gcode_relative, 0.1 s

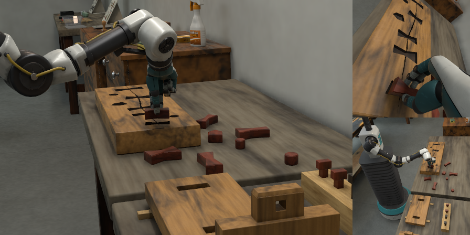R 584 -117 101, -1 0 -100, 47 88 0, 15, tips 15 30 124, 24 59 126, 6 61 125, -10 43 56, -22 42 51. Base. Camera -58 -1446 443, 45 86 -24, 88 -47 -5

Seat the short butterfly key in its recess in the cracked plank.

G91 G1 X0.0 Y0.0 Z0.0 A0.0 B0.0 C0.0 S0.2
